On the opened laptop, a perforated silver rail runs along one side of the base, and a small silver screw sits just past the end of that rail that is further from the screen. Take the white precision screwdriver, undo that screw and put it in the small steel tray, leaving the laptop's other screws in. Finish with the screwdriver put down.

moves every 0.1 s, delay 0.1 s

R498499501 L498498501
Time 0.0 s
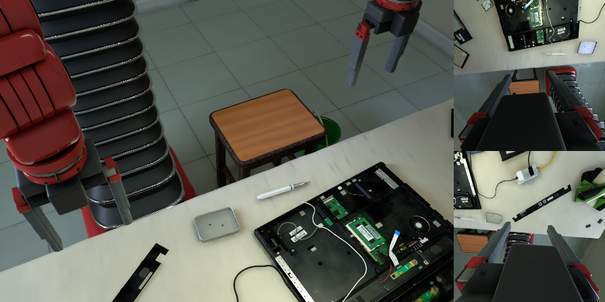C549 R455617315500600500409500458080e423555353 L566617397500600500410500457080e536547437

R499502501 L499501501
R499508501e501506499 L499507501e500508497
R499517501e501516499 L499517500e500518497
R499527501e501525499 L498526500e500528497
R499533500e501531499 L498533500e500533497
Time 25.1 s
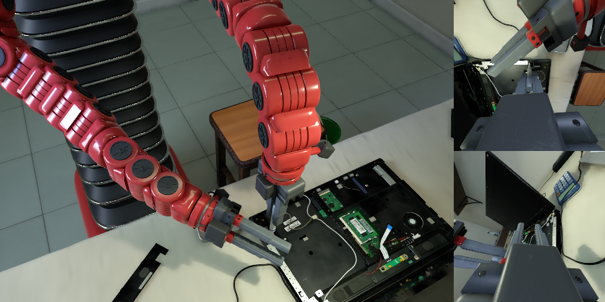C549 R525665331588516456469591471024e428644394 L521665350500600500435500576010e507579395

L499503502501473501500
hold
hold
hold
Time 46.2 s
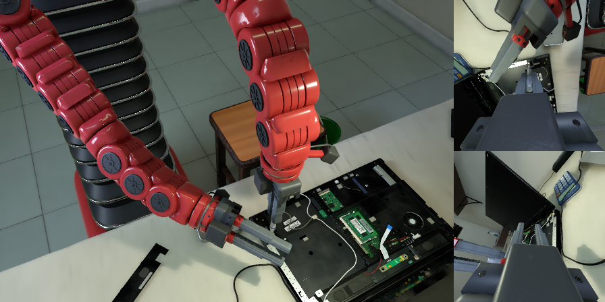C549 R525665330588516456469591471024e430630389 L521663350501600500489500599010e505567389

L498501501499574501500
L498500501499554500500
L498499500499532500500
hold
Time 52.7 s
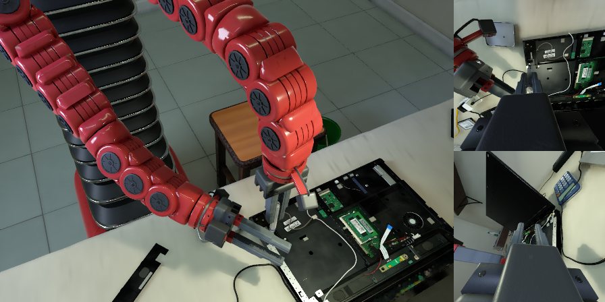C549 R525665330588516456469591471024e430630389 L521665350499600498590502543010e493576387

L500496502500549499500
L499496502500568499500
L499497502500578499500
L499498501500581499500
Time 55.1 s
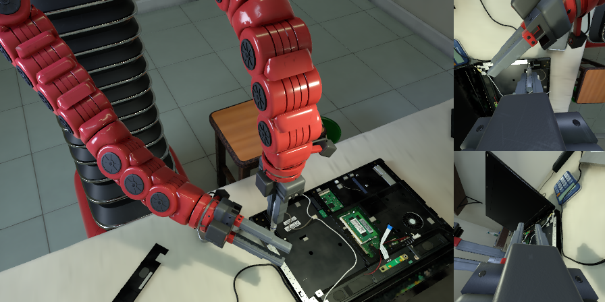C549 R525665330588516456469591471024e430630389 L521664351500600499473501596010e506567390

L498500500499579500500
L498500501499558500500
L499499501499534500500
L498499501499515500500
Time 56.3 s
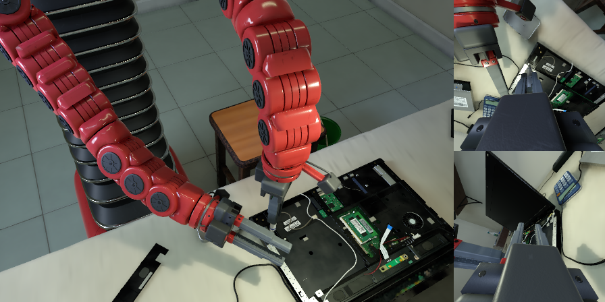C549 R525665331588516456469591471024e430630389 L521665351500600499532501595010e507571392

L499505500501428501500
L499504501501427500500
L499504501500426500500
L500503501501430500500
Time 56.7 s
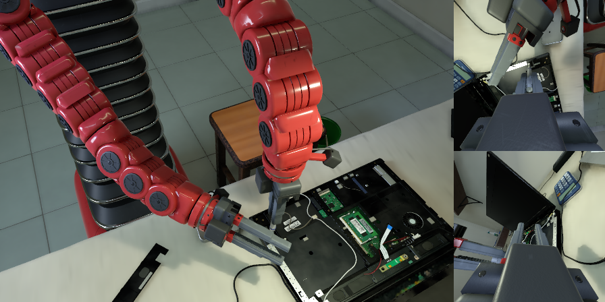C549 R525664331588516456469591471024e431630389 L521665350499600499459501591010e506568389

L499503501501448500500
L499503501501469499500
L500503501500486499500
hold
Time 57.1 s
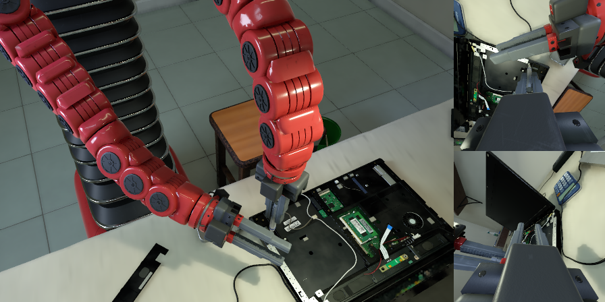C549 R525665330588516456469591471024e431630389 L521665350499600499418500557010e504566387

hold
hold
L500503501500499499500
L500503501500486499500
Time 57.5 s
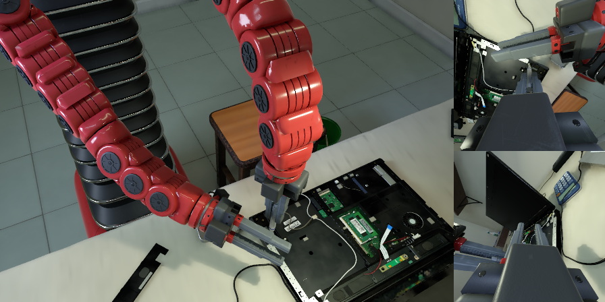C549 R525665330588516456469591471024e430630389 L521665350499600499416500555010e504566387

L500503501500468499500
L500503501500451500500
L500503501500441500500
L500503501501437500500
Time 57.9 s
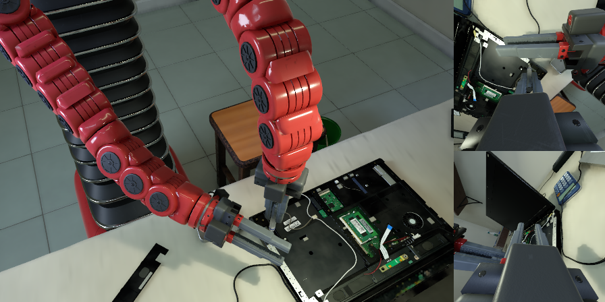C549 R525665331588516456469591471024e430630389 L521665350499600499403499525010e504565386

L500503501501435499500
L500503501501435499500
L501503502501435499500
L501503502501435499500
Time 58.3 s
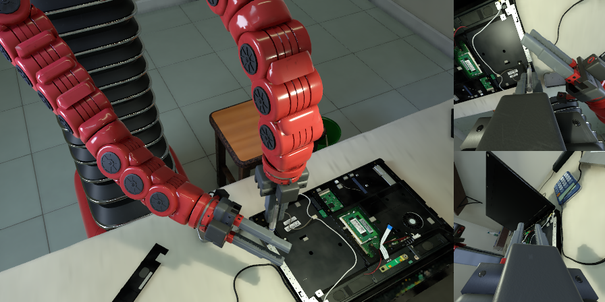C549 R525665331588516456469591471024e430630389 L521665350499600499409499459010e502565385

L501503502501435500500
L500503502501435500500
L500503502501435499500
L500503502501448499500
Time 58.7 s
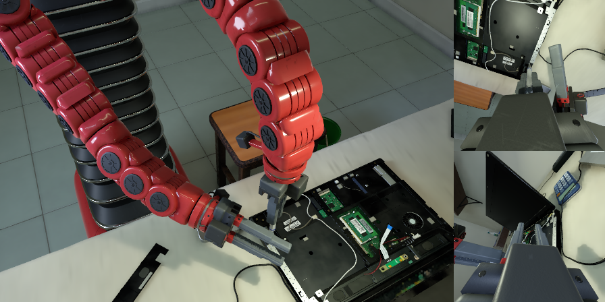C549 R525665330588516456469591471024e430630389 L521665350498600499456498410010e500567385

L500503502501467499500
hold
hold
hold
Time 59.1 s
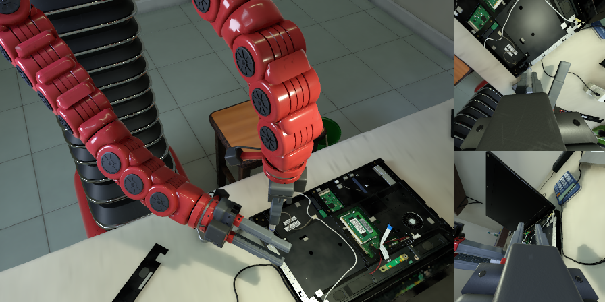C549 R525665330588516456469591471024e430630389 L521665350499600499490499400010e498568385

hold
hold
L501503502500489500500
L501504502500471500500
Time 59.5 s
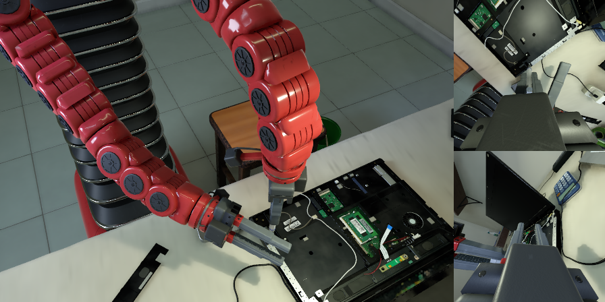C549 R525665330588516456469591471024e430630389 L521665350499600499492499400010e498568385

L500504502500453500500
L500503502501442500500
L500503502501437500500
L500503501501435500500
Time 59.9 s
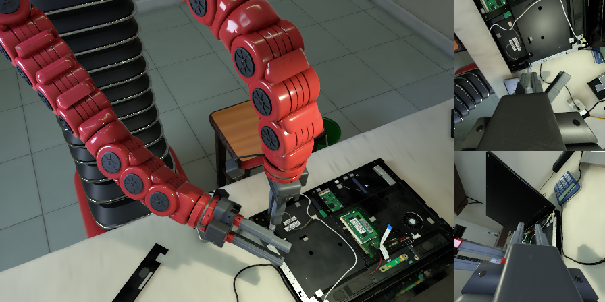C549 R525665331588516456469591471024e430630389 L521665350499600499537499407010e496571386

L500503501501435499500
L500503501500434499500
L500502502500434499500
L501502501500434499500
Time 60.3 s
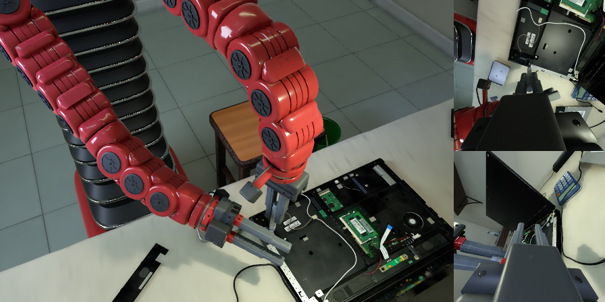C549 R525665331588516456469591471024e430630389 L521665350499600499588500452010e493575387

L501503501500434500500
L500503502500434500500
L499503502500445500500
L499503502500463500500
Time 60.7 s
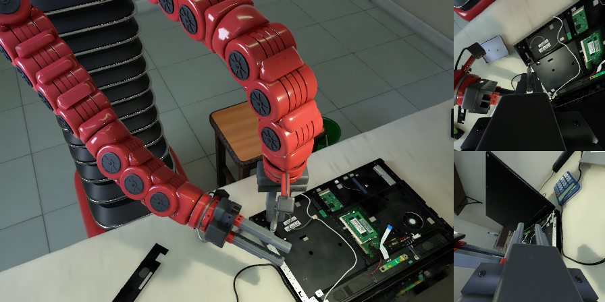C549 R525665330588516456469591471024e430630389 L521665350499600498598501519010e493576387

hold
hold
hold
hold
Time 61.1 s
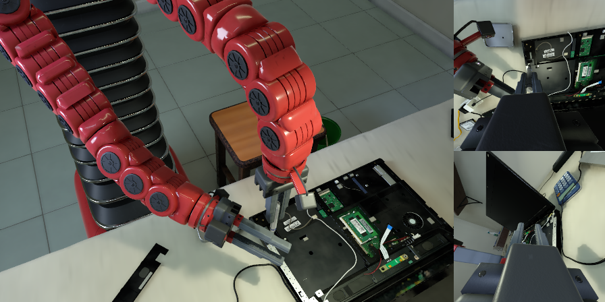C549 R525665330588516456469591471024e430630389 L521665350499600498591501542010e493576387

hold
L499499501
L499496501501504500500
L499495501501525499500
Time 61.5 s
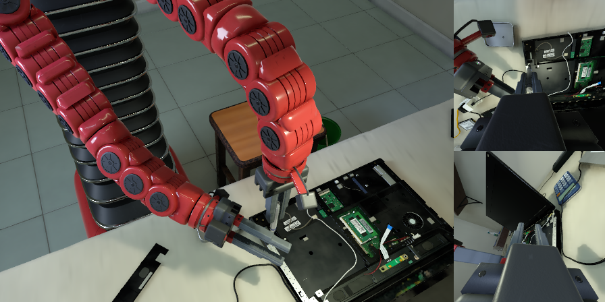C549 R525665330588516456469591471024e430630389 L521664350499600498591501542010e493576387

L499495501500549499500
L499496502500568499500
L499497502500577500500
L499498502500581500500e507494496
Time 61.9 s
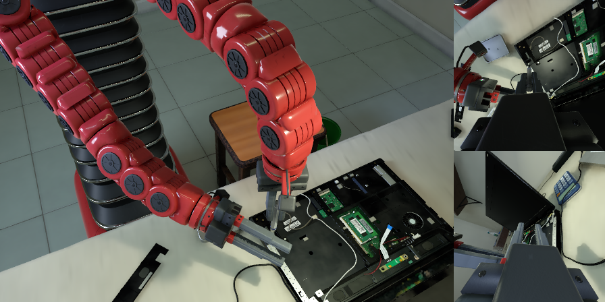C549 R525665330588516456469591471024e430630389 L521664350500600499599500484010e492575387

L499499501500582500500
L499498501500583500500
L500497500499583500500
L499497501500583500500
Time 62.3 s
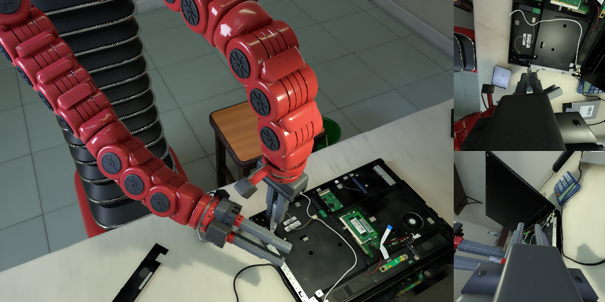C549 R525665330588516456469591471024e431630389 L521664350499600499551500414010e495571386

L500498502500582500500
L500498501500582500500
L500497501499583500500
L499499502500583500500
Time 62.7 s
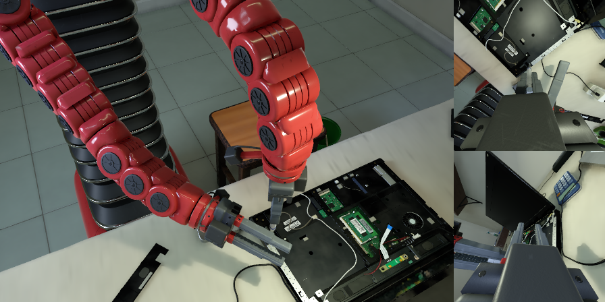C549 R525665330588516456469591471024e431630389 L521664350500600500467500406010e499566385

L499498501499583500500
L499498502500582500500
L499498502500583500500
L499498501500583500500
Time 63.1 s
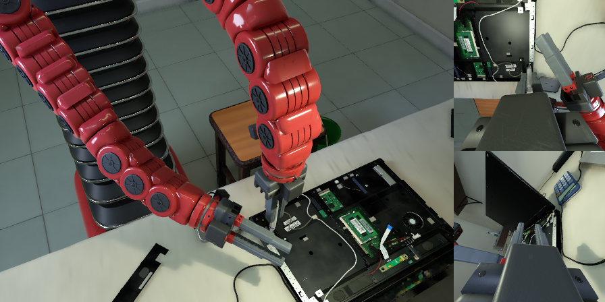C549 R525665330588516456469591471024e431630389 L521664351500600500406500465010e502564385

L499498500499583500500
L499498500499583500500
L499498500499582500500
L499499500500582500500
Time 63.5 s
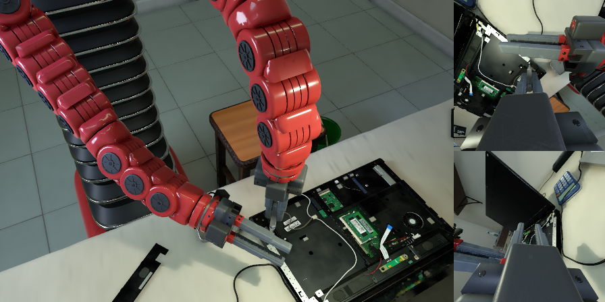C549 R525665330588516456469591471024e431630389 L521663350500600500420500559010e503563386

L499499500500582500500
L499499501500583500500
L498499502499583500500
L499499501499583500500
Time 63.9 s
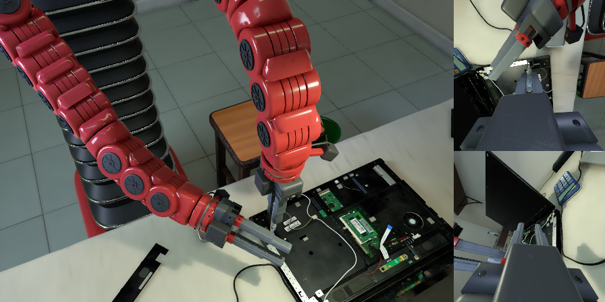C549 R525665330588516456469591471024e431630389 L521664350501600500484500599010e505566389

L498500500499579500500
L498501501499558500500
L499499500499535500500
hold
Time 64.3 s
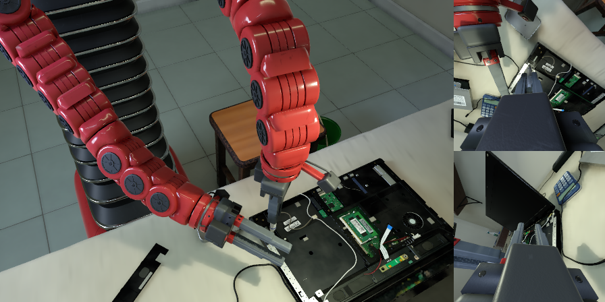C549 R525665330588516456469591471024e430630389 L521664350501600499552501585010e507571393

L498499500
hold
hold
L499499501500496500500
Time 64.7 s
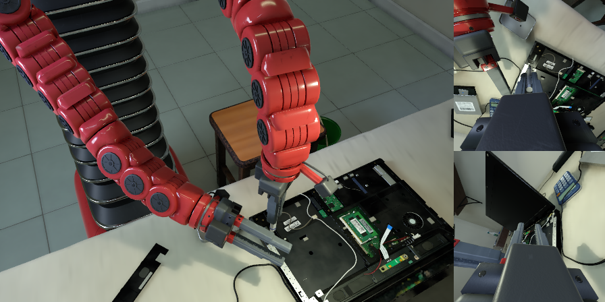C549 R525665330588516456469591471024e431630389 L521664350500600499554501584010e507571393

L499500501500478500500
L499502501500457501500
L499503500500440501500
L498504500500431500500
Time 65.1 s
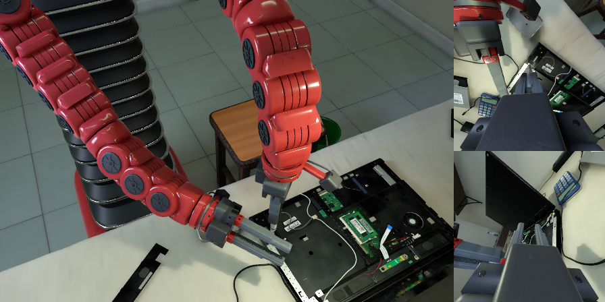C549 R525665331588516456469591471024e431630389 L522664350500600499523501597010e507570392

L498506501501428500500
L499505501501426500500
L499504501501426501500
L499504501500430500500
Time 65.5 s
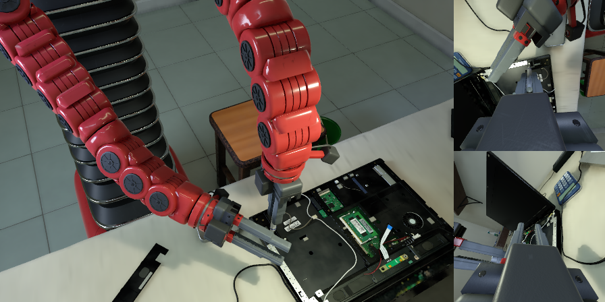C549 R525665331588516456469591471024e431630389 L521664350500600500449500586010e505567388

L499504501500448500500
L499504501500469500500
hold
hold
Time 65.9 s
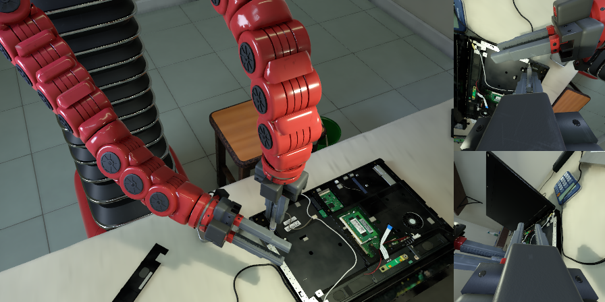C549 R525665331588516456469591471024e431630389 L521664350500600500417500556010e504566387

hold
hold
L499504501500497499500
L499504501500481499500
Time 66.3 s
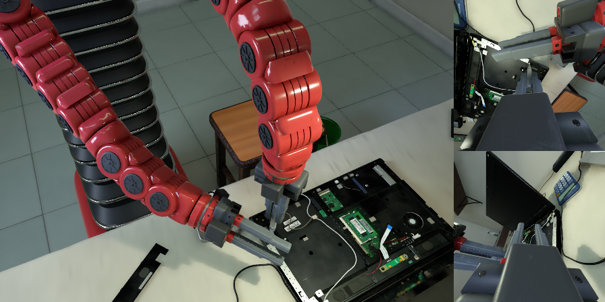C549 R525665331588516456469591471024e431630389 L521664350500600500416500554010e504566387

L499503501500463500500
L500503501500448500500
L500503501500440500500
L499503501500437499500
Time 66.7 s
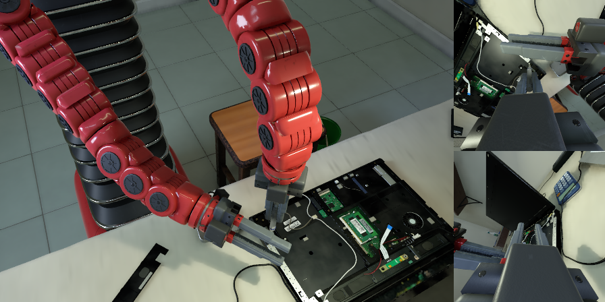C549 R525665331588516456469591471024e431630389 L521664350499600500401499512010e503566386

L499504501500435499500
L499503501500435499500
L500503502500435500500
L500503502500435500500
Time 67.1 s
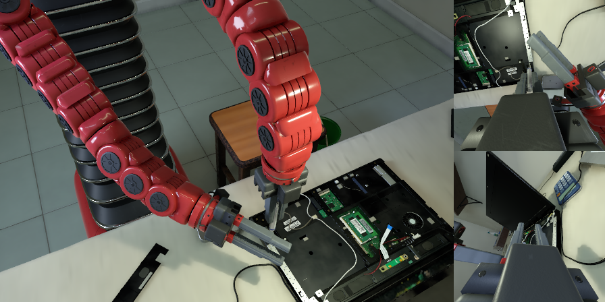C549 R525665331588516456469591471024e431630389 L521664350500600500415500447010e501566385

L500503502500435500500
L500503502500435499500
L500503502501438499500
L500503502501454499500
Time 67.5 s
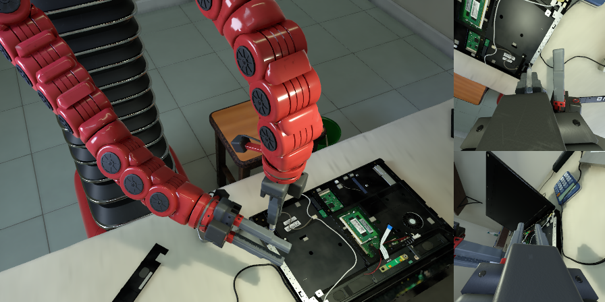C549 R525665330588516456469591471024e431630389 L521664350499600500468499405010e499567385

hold
hold
hold
hold
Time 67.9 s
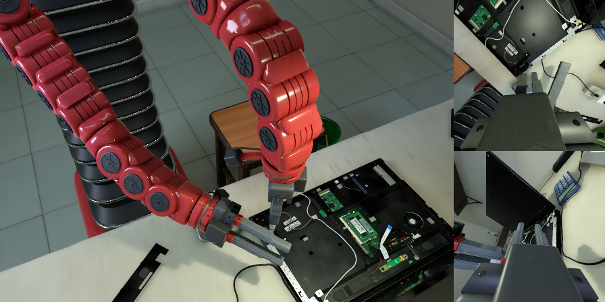C549 R525665331588516456469591471024e431630389 L521664350499600500491500400010e498568385

hold
L500503502500497500500
L500503501500481500500
L500503501500462500500
L500503501501446499500
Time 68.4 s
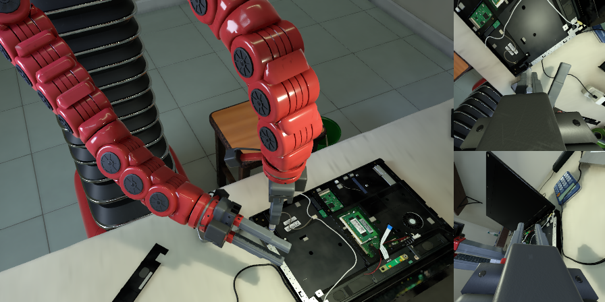C549 R525665331588516456469591471024e431630389 L521664350499600500500500400010e497569385

L500503501500438499500
L500502501500436499500
L500503502500435499500
L500503502500435499500
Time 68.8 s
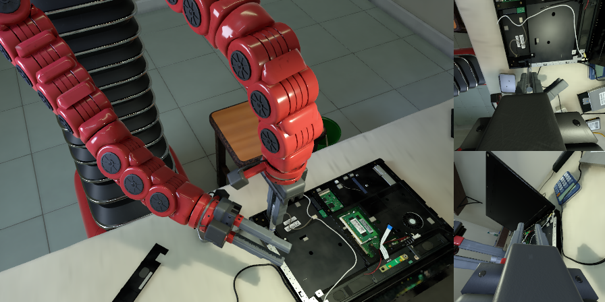C549 R525665330588516456469591471024e431630389 L521664350499600500559500420010e494574386

L500503501500434499500
L500503501500434499500
L499503502500434500500
L499503502500434500500
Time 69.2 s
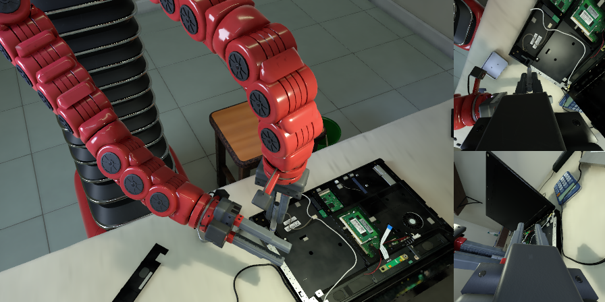C549 R525665330588516456469591471024e431630389 L521664350500600499597500476010e493576387

L499503502500437500500
L499503501500453500500
hold
hold
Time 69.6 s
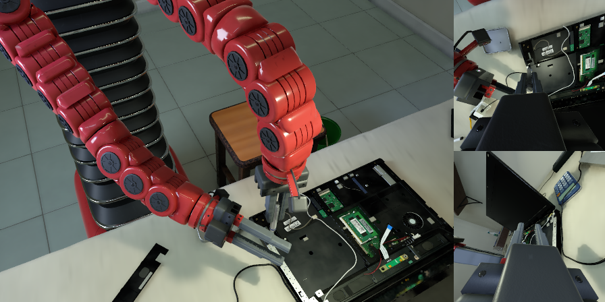C549 R525665331588516456469591471024e431630389 L521664350500600499593501536010e493577387

L500503501
hold
hold
L500500501
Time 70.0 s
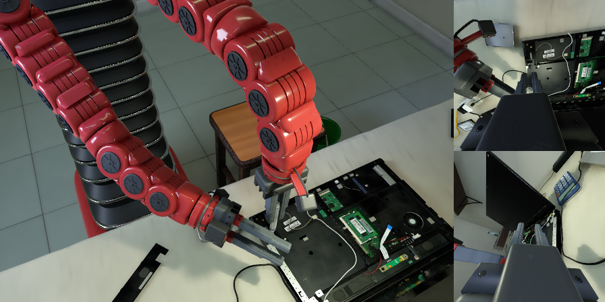C549 R525665331588516456469591471024e431630389 L521664350499600499591501542010e493577387

L500497501500504500500
L500496501500525499500
L499496501500549499500
L498496501500568499500
L498497502500577500500
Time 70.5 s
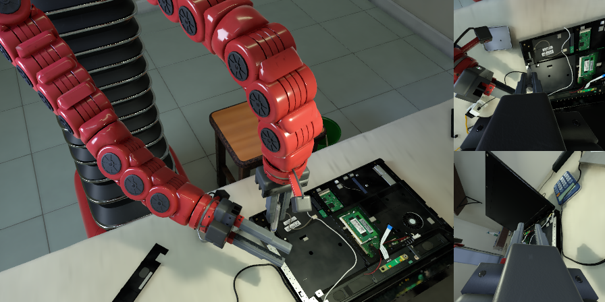C549 R525665330588516456469591471024e431630389 L521664350500600499599500515010e492575387

L498498502500581500500
L499499502500582500500e508490498
L499498502500583500500
L500497500500583500500
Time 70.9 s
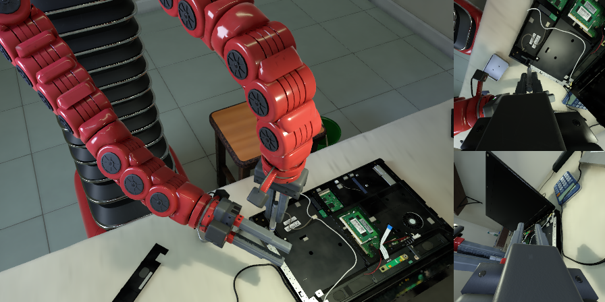C549 R525665330588516456469591471024e430630389 L521664350500600500577500436010e494572386

L499497502500583500500
L500498501500583500500
L500498501500583500500
L499498502500583500500
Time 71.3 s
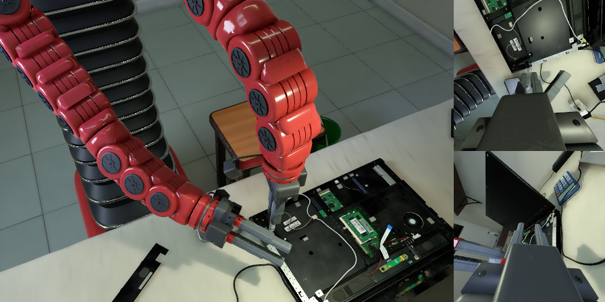C549 R525665330588516456469591471024e430630389 L521664350500600500499500400010e498566385

L499499502500583500500
L500498501500583500500
L499498501500583500500
L500498501500583500500
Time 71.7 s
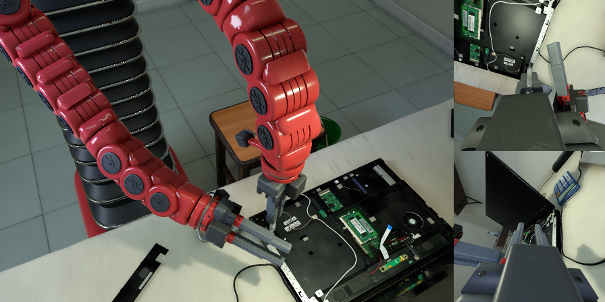C549 R525665330588516456469591471024e430630389 L521664350500600500422500437010e501564385

L499498500500583500500
L500498500500583500500
L499498500500583500500
L499498501500583500500
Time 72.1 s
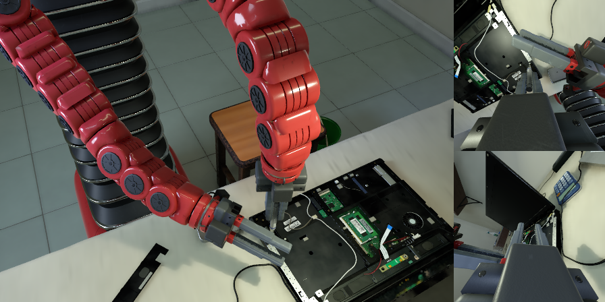C549 R525665330588516456469591471024e430630389 L521664350501600500402501520010e503564386

L499498501500583500500
L499499501500583500500
L498499501500583501500
L498499501500583501500
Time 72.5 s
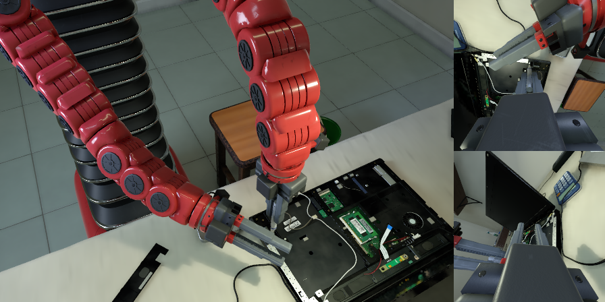C549 R525665330588516456469591471024e430630389 L521664350501600500454500589010e505566388

L498500500499583501500
L498501501499579501500
L498500501499559500500
hold
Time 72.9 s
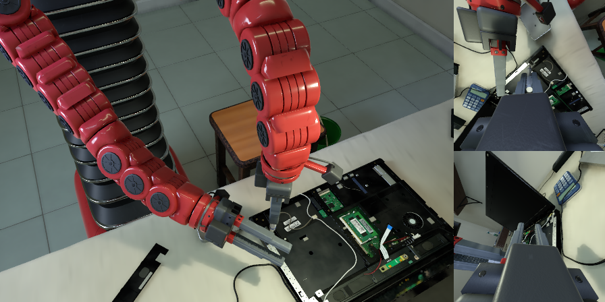C549 R525665330588516456469591471024e430630389 L521664350500600500544500590010e506572393

hold
L498499501500505500500
hold
hold
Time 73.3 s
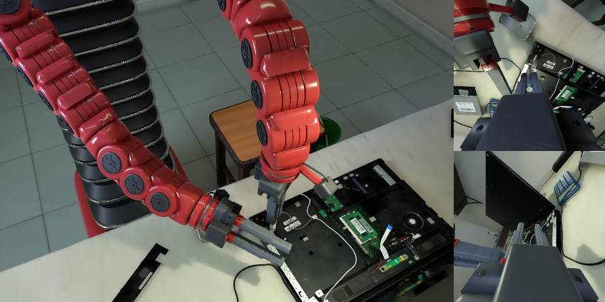C549 R525665330588516456469591471024e430630389 L521664350500600499555500583010e507572393

hold
L499498501
hold
L499499501500488500500
L499501501500468500500
L499503501500448500500
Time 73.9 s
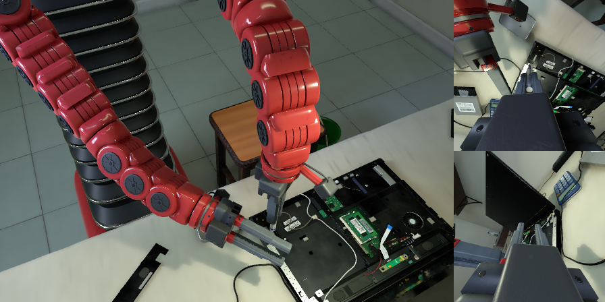C549 R525665330588516456469591471024e430630389 L521664350500600499551500586010e507572393

L499504501500435500500
L499505500500430500500
L500505500500428501500
L500504500501427500500
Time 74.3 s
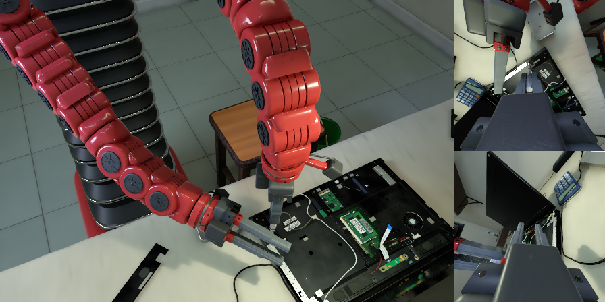C549 R525664331588516456469591471024e430630389 L521664350500600499488501599010e506569390

L500504500501427500500
L499504500501426500500
L499503501500426499500
L499503501500426499500
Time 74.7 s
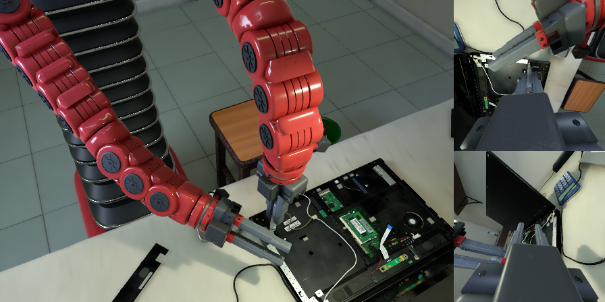C549 R525665331588516456469591471024e431630389 L521664350499600500422499563010e504566387

L500503501500427499500
L500504501501427500500
L500504501500427499500
L500503501500426499500
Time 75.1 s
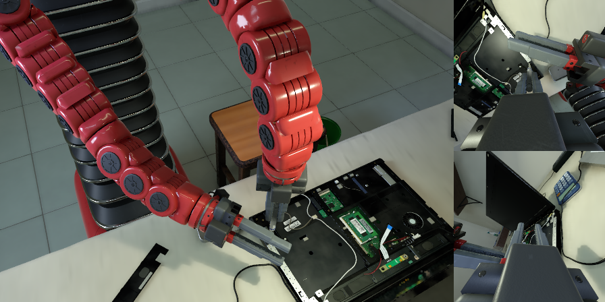C549 R525665330588516456469591471024e430630389 L521664350499600500401499490010e503566385

L500503502500426499500
L500503501500426499500
L500503502501427500500
L500504502501427500500
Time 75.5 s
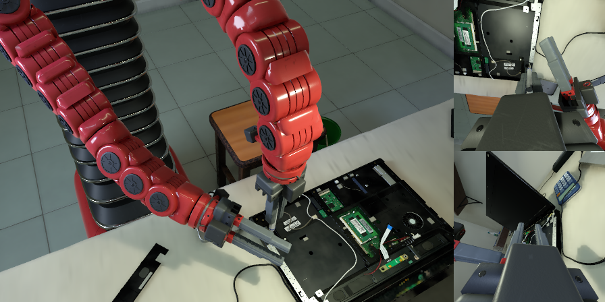C549 R525665330588516456469591471024e430630389 L521664350499600499444499417010e500566385

L500503502501427500500
L500503502501426499500
L500503502501426499500
L500503502500426499500
